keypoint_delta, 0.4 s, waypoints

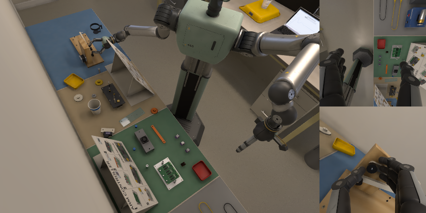R -399 1173 1219, -84 8 -53, -42 -71 57, 32, tips 0 -26 146, 23 22 146, 0 23 147, -23 22 147. L 464 833 371, 0 100 0, -88 0 -48, 126, tips 0 76 145, 23 -74 147, 0 -74 147, -23 -74 147. Base. Camera 2160, 7 84 53, 100 -8 0

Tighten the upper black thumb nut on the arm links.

R500500499491485513509516488t500523493i500500500m500496500r500501499 L500500500501500500501500500 B500500500
